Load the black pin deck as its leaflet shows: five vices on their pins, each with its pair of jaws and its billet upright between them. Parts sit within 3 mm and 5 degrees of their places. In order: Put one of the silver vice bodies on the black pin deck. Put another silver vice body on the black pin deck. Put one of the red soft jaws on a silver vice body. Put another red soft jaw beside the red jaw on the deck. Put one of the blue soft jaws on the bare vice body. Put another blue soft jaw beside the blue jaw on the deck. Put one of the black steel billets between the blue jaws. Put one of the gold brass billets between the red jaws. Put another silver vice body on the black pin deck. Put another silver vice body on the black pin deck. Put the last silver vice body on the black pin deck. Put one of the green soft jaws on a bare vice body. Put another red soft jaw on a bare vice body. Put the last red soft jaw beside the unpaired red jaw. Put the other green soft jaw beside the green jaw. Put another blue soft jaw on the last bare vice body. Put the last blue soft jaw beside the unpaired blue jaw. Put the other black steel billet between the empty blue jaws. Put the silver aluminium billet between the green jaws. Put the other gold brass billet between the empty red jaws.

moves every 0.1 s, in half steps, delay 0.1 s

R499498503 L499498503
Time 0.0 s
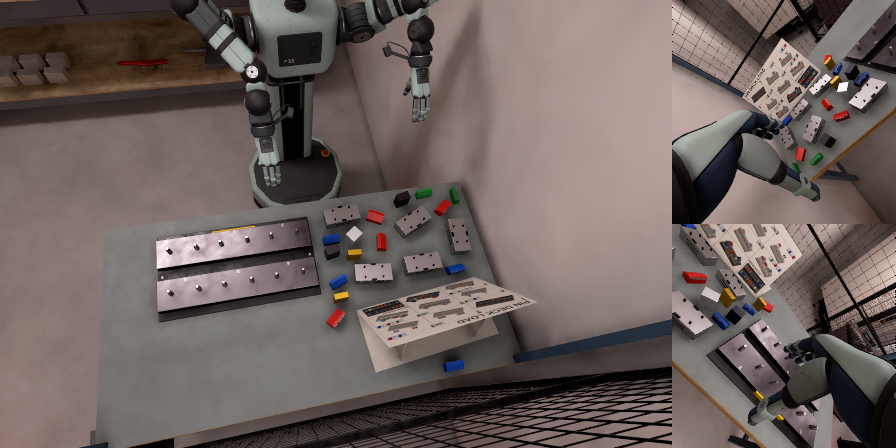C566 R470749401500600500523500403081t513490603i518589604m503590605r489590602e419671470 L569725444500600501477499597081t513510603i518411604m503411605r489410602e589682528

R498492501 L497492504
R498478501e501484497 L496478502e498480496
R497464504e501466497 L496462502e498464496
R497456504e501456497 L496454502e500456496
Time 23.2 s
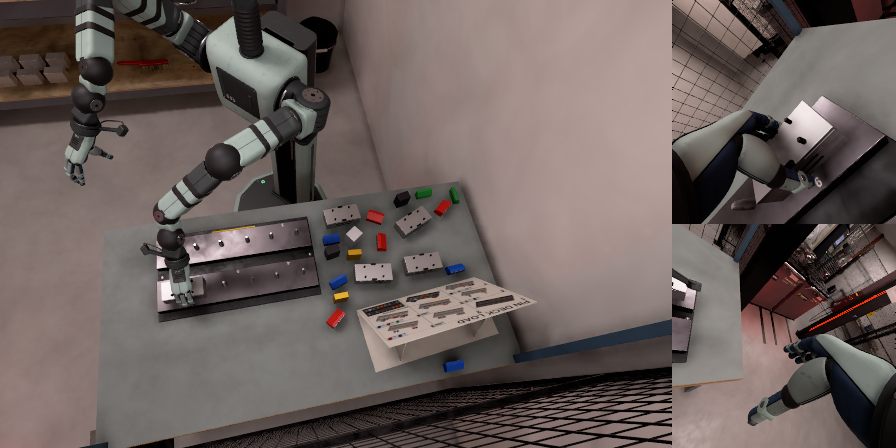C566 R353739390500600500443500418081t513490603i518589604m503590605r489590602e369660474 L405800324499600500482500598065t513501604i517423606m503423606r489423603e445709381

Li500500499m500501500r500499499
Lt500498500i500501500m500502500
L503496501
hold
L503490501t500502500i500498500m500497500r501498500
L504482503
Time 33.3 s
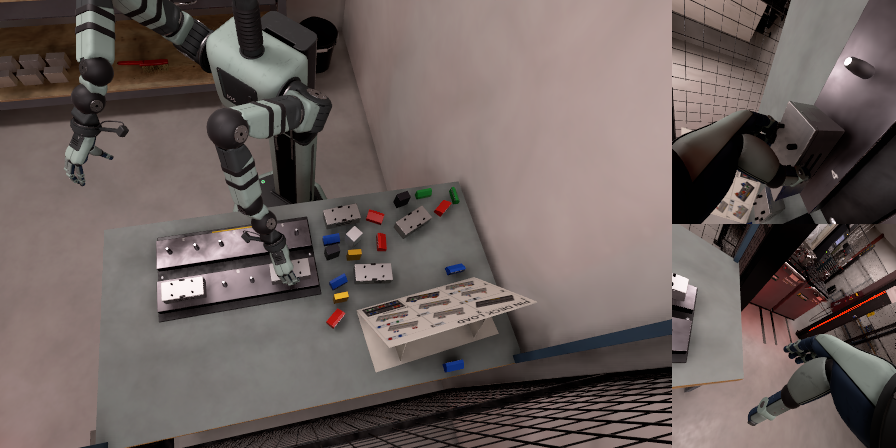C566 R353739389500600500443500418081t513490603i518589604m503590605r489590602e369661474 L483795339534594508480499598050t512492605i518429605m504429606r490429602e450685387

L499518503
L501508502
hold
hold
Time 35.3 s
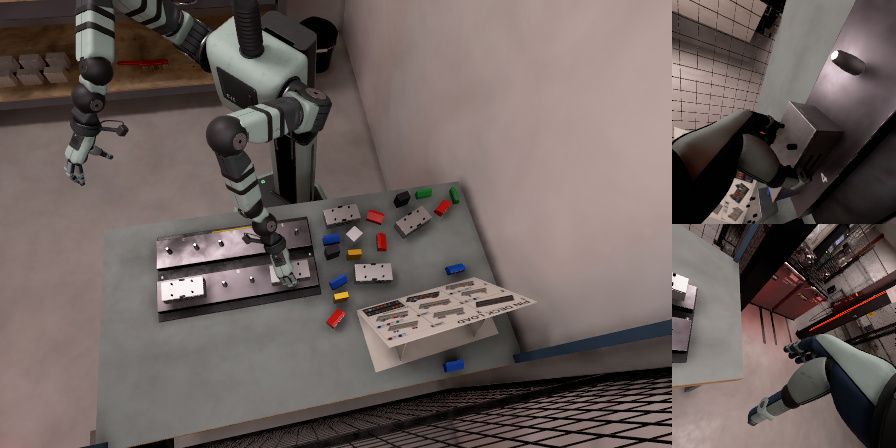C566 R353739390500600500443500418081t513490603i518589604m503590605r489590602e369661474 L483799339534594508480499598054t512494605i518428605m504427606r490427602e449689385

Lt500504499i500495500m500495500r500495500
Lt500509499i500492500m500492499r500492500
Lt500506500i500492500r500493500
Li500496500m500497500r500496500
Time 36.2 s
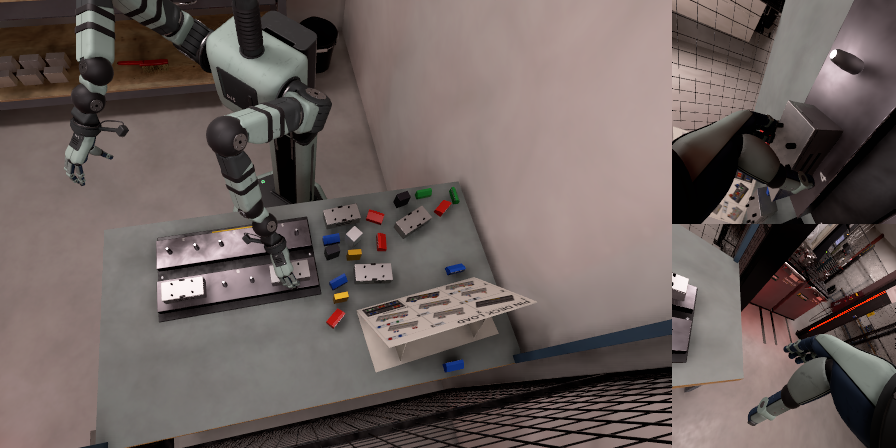C566 R353739389500600500443500418081t513490603i518589604m503590605r489590602e369661474 L483799339534594508480499598066t512500604i518421606m504421605r490421602e449689385

L501482502i500498500
L509464505500496500500
L518444509500492500500
L537444520499484503500
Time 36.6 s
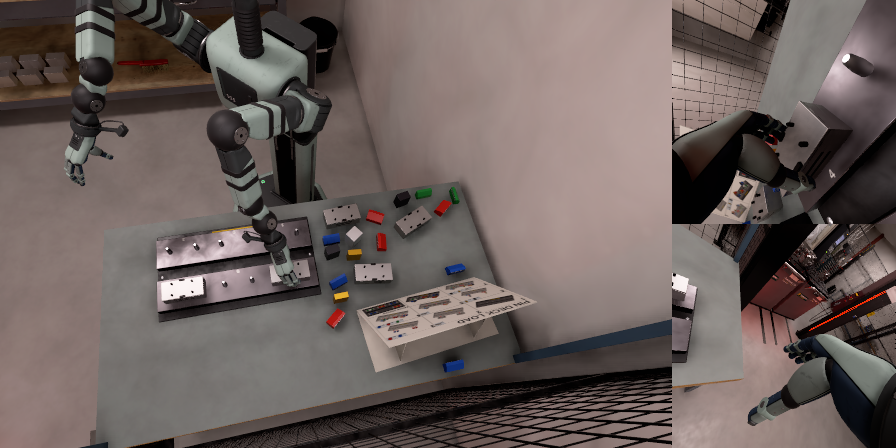C566 R353739389500600500443500418081t513490603i518589604m503590605r489590602e369661474 L484793340534594509478499598070t512502605i518419605m504419606r489419602e450686387

L560460531498474505500
L576480536498466505500
L584492539498462505500
L584500539498460505500
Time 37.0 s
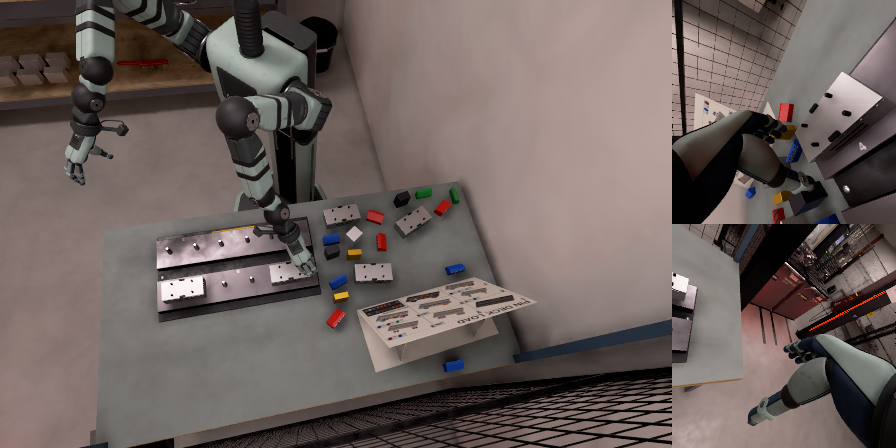C566 R353739390500600500443500418081t513490603i518589604m503590605r489590602e369661474 L496786346528595514460499591070t512502605i518419605m504419606r489419602e457677388

L585504541498460505500
L586504542496460504500
L587502544496462504500
L584502543496462504500
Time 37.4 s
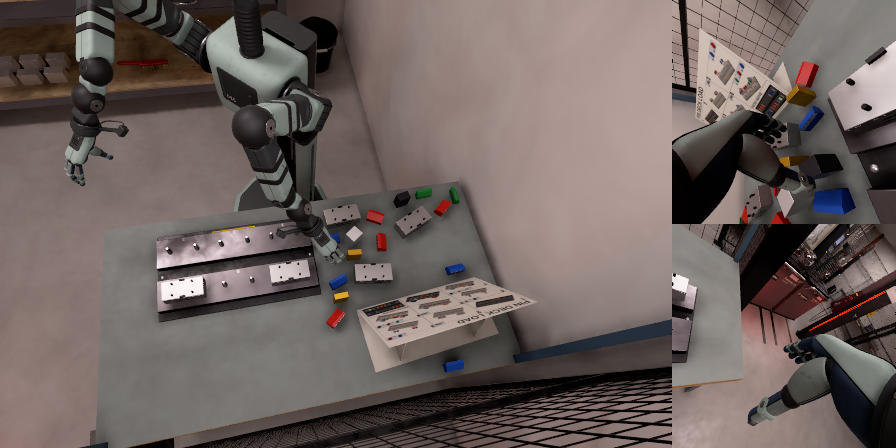C566 R353739389500600500443500418081t513490603i518589604m503590605r489590602e369661474 L514787354520596518435499576070t512502605i518419605m504419605r489419602e466676382

L584502543496462504500
L583502541496462504500
L583502541495462503500
L581502542495460503500
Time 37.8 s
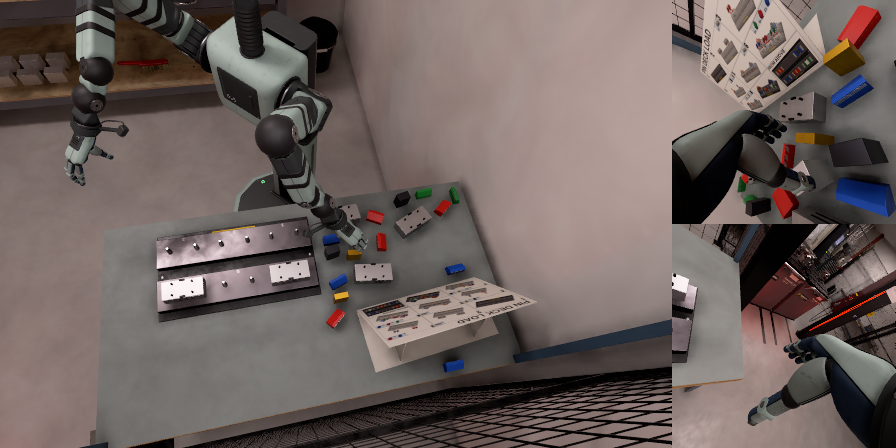C566 R353739389500600500443500418081t513490603i518589604m503590605r489590602e369661474 L531788363511597519416499555070t512502605i518419605m504419605r489419602e478676377

L582502544496460502500
L584502543496462502500
L582502544494462501500
L582502544494462501500
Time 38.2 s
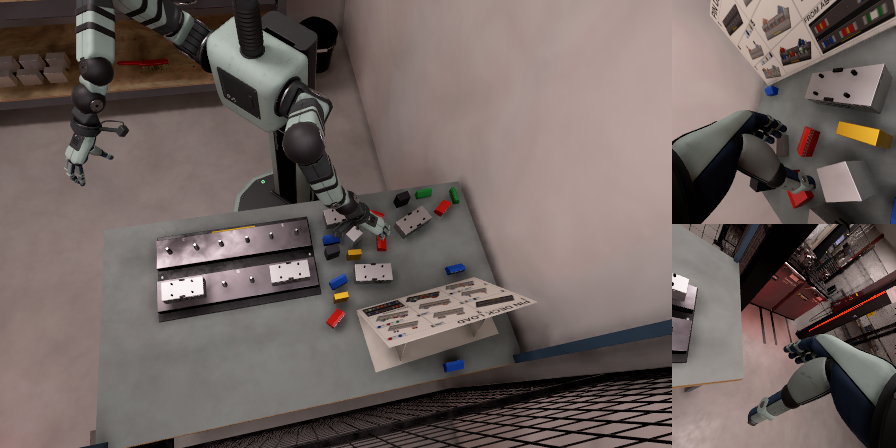C566 R353739389500600500443500418081t513490603i518589604m503590605r489590602e369661474 L549788372504598518404498529070t512502605i518419605m504419605r489419602e493677374

L581502542494462501500
L581502542494462501500
L582502544495462498500
L580502545495462498500
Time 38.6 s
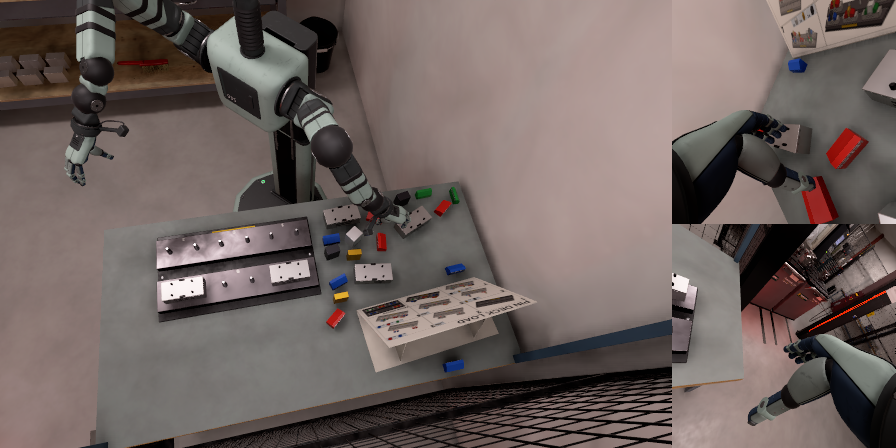C566 R353739389500600500443500418081t513490603i518589604m503590605r489590602e369661474 L566789380499599514400499501070t512502605i518419605m504419605r489419602e508679374

L581500547493460499500
L581500547493460499500
L580502545495462498500
L582502544496462496500
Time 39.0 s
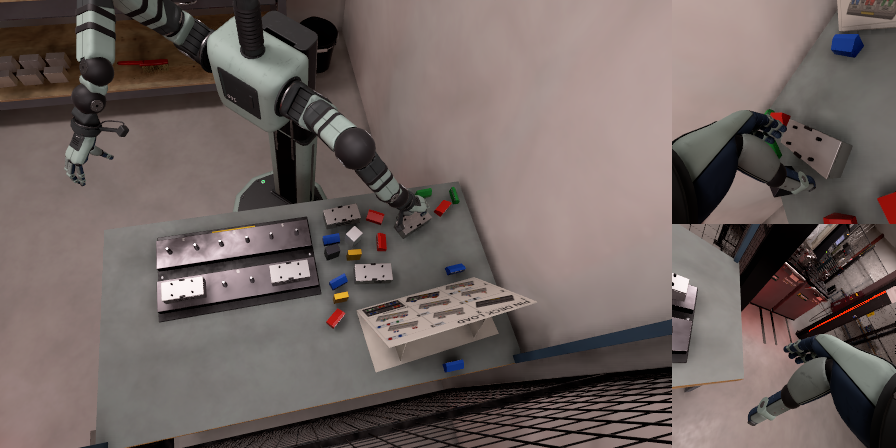C566 R353739389500600500443500418081t513490603i518589604m503590605r489590602e369661474 L583790389496600509404499473070t512502605i518419605m504419605r489419602e521682375

L579502543494462496500
L579502543494462496500
L580502545496460496500
L580510545496462496500
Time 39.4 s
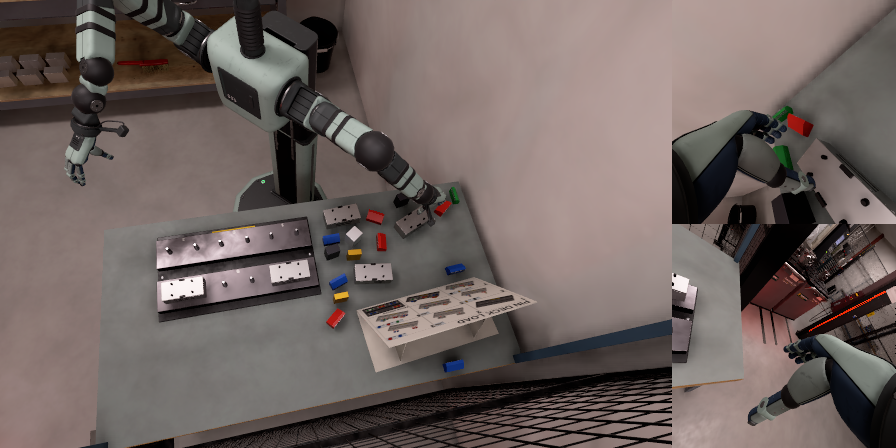C566 R353739389500600500443500418081t513490603i518589604m503590605r489590602e369661474 L600790398497600504415499447070t512502605i518419605m504419605r489419602e533688378

L578522544496464496500
L565538537496468497500
L546550526498476496500
L526546516498488496500
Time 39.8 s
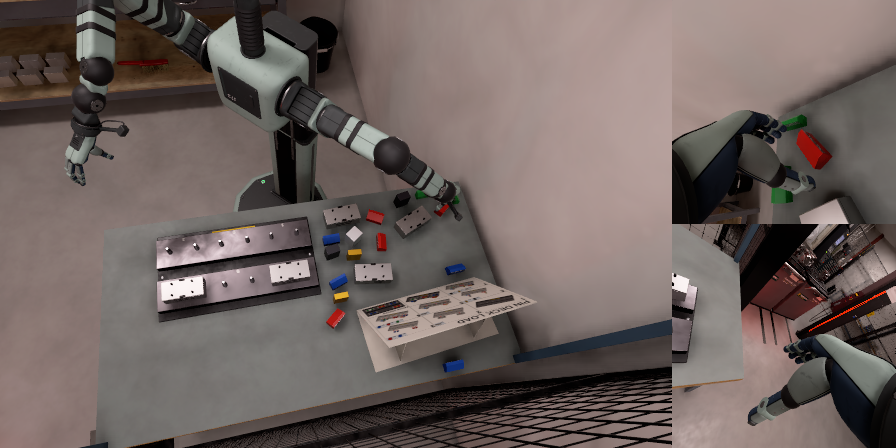C566 R353739389500600500443500418081t513490603i518589604m503590605r489590602e369661474 L615796405498600501431499427070t512502605i518419605m504419605r489419602e545698382

L509532509
L500516504499498498500
L499506503
L499500503500500500500
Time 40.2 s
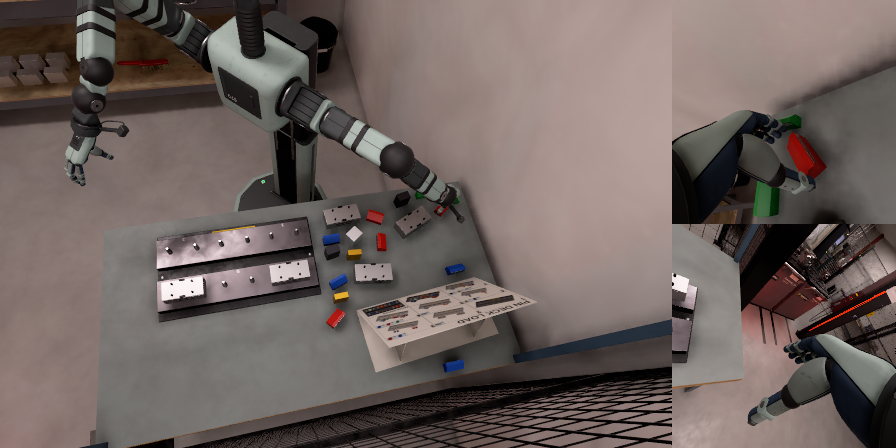C566 R353739389500600500443500418081t513490603i518589604m503590605r489590602e369661474 L618803407500600500434500425070t512502605i518419605m504419605r489419602e549705384

hold
hold
L499504503
L499508503
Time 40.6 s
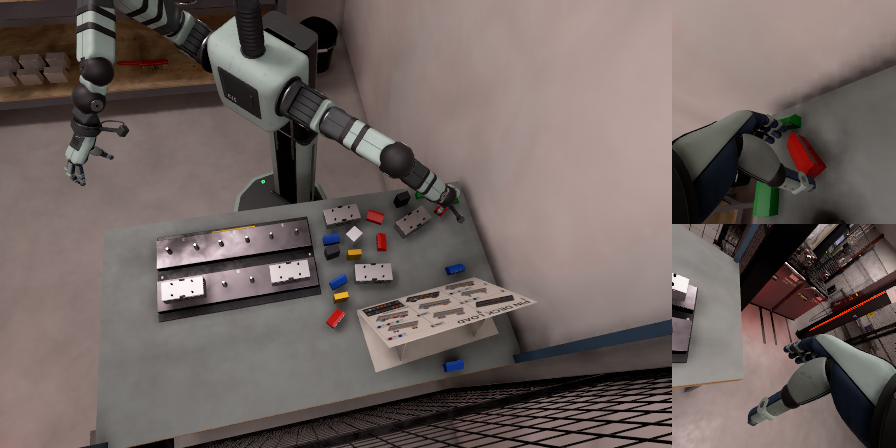C566 R353739389500600500443500418081t513490603i518589604m503590605r489590602e369661474 L618803407500600500434500425070t512502605i518419605m504419605r489419602e549705384

L499518503
L499526503
L499526503500498500500t500497500i500504500m500503500r500503500
L499518503t500493500i500507500m500507500r500507500
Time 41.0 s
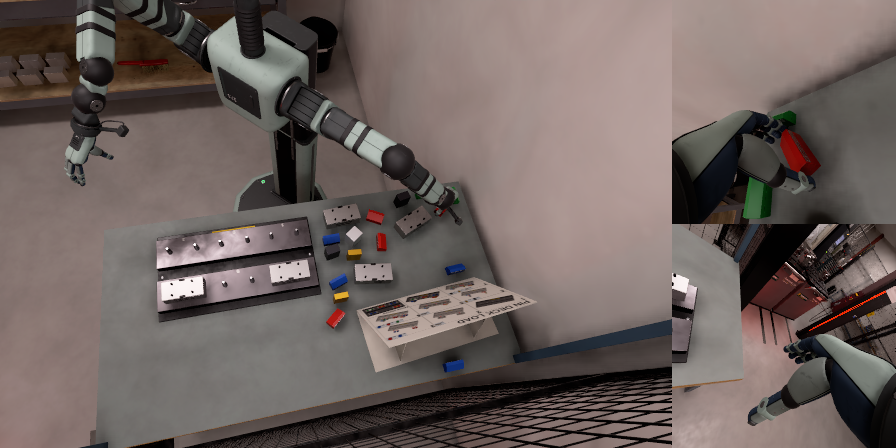C566 R353739389500600500443500418081t513490603i518589604m503590605r489590602e369661474 L618808407500600501434500425069t512501605i518420605m504419605r489419602e551709385

L499510503t500490500i500510500m500510500r500510500
Lt500490500i500510500m500511500r500511500
Lt501490500i500506500m500502500r500505500
Lt502476497i500512499m500504499
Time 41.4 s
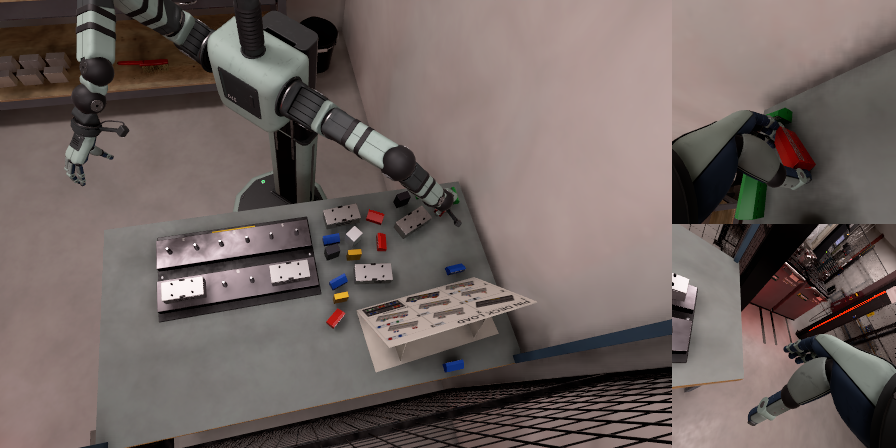C566 R353739389500600500443500418081t513490603i518589604m503590605r489590602e369661474 L618809407500600501435500424053t512494605i518429605m504428606r489430602e551710386

Lt503461490i499520497m500508498
Lt503460489i499523497m500511498
L499490503t504459487i499528495m500516497r500501500
L499480503i500529494m500517497r500505500
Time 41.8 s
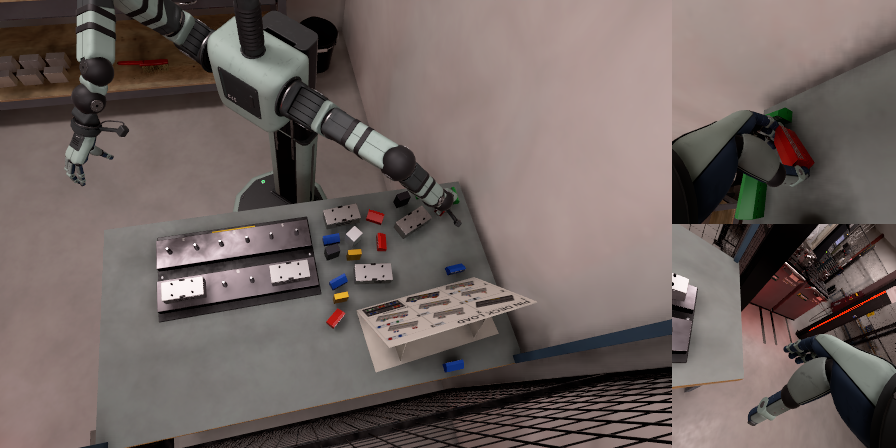C566 R353739389500600500443500418081t513490603i518589604m503590605r489590602e369661474 L618809407500600501435500424050t512490605i517428605m504427605r489430602e551710386

L496458500498504501500t503462488i500528495m500516497
L486436494500508500500t503466490i500523496m500514497
L467428478499518498500t502473493i499519497m500511498
L446432462499530498500t501479496i499515498m500509499
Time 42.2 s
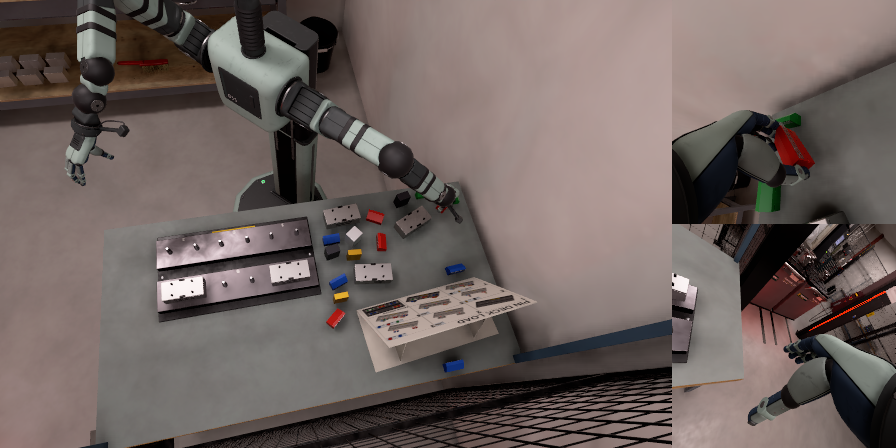C566 R353739389500600500443500418081t513490603i518589604m503590605r489590602e369661474 L616800405500600500432500427050t512490605i518428605m503428605r489435602e548703384

L430450448500542500500t501483498i499513499m500507499
L422470441500546500500t501485498i500511499m500506499e440444483
L417486441500548500500t501486499i500510500
L415490442498548501500t501483498i500512499m500507499
